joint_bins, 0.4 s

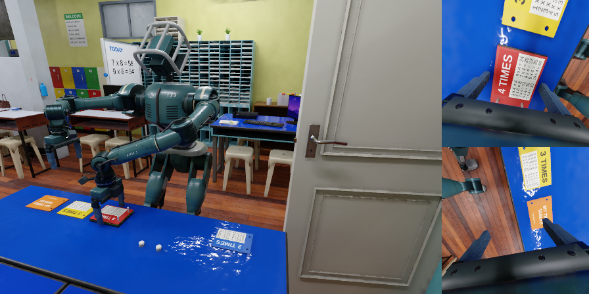R joints 82 62 -81 110 -93 93 -45, 427 -288 161, 0 0 -100, 100 5 0, 110. L joints 81 5 -104 65 87 -73 -26, 510 -5 22, 0 0 -100, -100 -4 0, 104. Torso joints 350. Base. Camera 1062 596 540, -90 -28 -33, -30 95 1

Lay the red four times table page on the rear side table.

128 128 128 128 128 128 128 255 128 128 128 128 128 128 128 222 128 128 128 128
